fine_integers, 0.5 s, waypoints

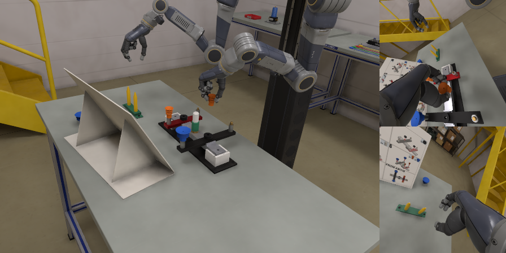R 425 -403 221, 0 0 -100, 97 -24 0, 37, tips 15 21 124, 23 72 125, 6 73 125, -10 41 66, -21 39 59. L 319 2 177, 0 0 -100, -32 95 0, 19, tips 16 -28 124, 23 -62 125, 6 -61 125, -11 -43 56, -22 -42 51. Base. Camera 962 792 635, -50 -71 -50, -83 55 5
42521,-40321,22131,-24745,-19336,-8,3654,1518,2099,12433,2345,7231,12507,603,7276,12510,-986,4063,6579,-2145,3871,5927,31857,198,17663,5013,-31004,-2,1888,1585,-2751,12411,2343,-6228,12535,569,-6050,12535,-1051,-4269,5566,-2208,-4192,5095,0,0,0

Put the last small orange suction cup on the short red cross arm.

42534,-40378,22118,-24743,-19337,-5,3663,1531,2104,12435,2342,7234,12505,601,7280,12507,-990,4071,6534,-2122,3863,5920,31477,-8013,15926,3216,-31263,100,390,1776,-5231,11520,2139,-4941,12041,591,-4768,11956,-1073,-4295,5534,-2141,-4113,5136,-2,-9,0
